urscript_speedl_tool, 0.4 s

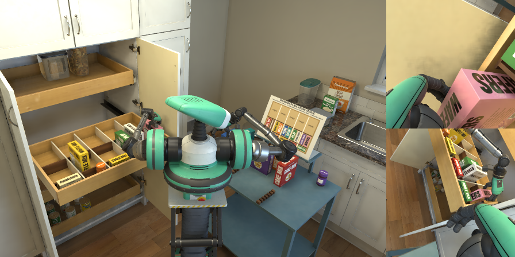R 206 1012 1641, 3 98 22, -100 1 10, 61, tips 15 9 124, 23 85 126, 6 85 126, -10 40 66, -21 39 59. L -240 1109 1919, -35 86 38, -74 -1 -67, 46, tips 16 -17 124, 25 -78 125, 7 -78 125, -10 -43 56, -22 -42 51. Base. Camera 2153, 2 50 86, 100 -4 0

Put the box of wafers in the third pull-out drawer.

speedl(in_tool([0.000, 0.000, 0.000, 0.00, 0.00, 0.00]), a=5) # right
rq_move(93) # right
set_thumb([0.000, 0.000, 0.000]) # right
set_index([0.000, 0.000, 0.000]) # right
set_middle([0.000, 0.000, 0.000]) # right
set_ring([0.000, 0.000, 0.000]) # right
set_little([0.000, 0.000, 0.000]) # right
speedl(in_tool([0.000, 0.000, 0.002, 0.00, 0.00, 0.00]), a=5) # left
rq_move(123) # left
set_thumb([-0.011, 0.114, 0.040]) # left
set_index([0.005, -0.062, 0.013]) # left
set_middle([0.003, -0.061, 0.019]) # left
set_ring([0.000, 0.000, 0.000]) # left
set_little([0.000, 0.000, 0.000]) # left
set_base([0.000, 0.000, 0.000])
